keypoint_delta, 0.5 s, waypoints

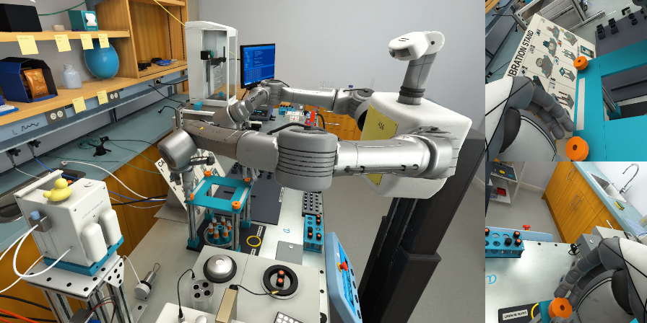R 33 495 816, 5 100 3, 57 -1 -82, 19, tips 16 33 133, 26 68 135, 7 67 134, -11 44 67. L -164 487 706, 1 100 -2, 20 -2 -98, 39, tips 14 -23 134, 25 -79 135, 7 -78 135, -11 -45 68. Base. Camera 731, 1 46 89, 100 -3 0

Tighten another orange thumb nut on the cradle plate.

R501501507521500482475500498t500514496i499491498m500494498r500501495 L501500502532500523464499482t500501500i500500500m500500500r500502503 B500500500
